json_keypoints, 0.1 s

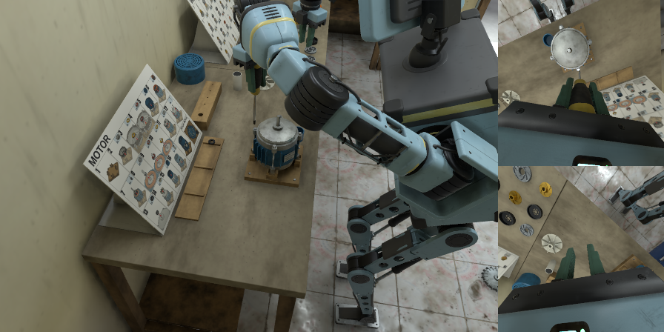R 396 -352 233, 0 0 -100, -77 64 0, 24. L 504 26 306, -9 8 -99, 56 83 2, 29. Base. Camera 374 877 927, 12 -66 -74, -98 -18 1
{"right": {"points": [395.7, -352.1, 352.5, 412.8, -366.0, 232.6, 379.1, -337.9, 232.5]}, "left": {"points": [513.9, 16.3, 424.7, 517.3, 46.6, 306.1, 489.7, 6.1, 305.1]}, "base": [0.0, 0.0, 0.000]}

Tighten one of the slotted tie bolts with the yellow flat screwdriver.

{"right": {"points": [395.4, -351.9, 352.2, 412.5, -365.8, 232.2, 378.9, -337.8, 232.1]}, "left": {"points": [513.4, 21.4, 428.2, 501.1, 34.7, 309.2, 498.1, 14.9, 308.9]}, "base": [0.0, 0.2, 0.000]}
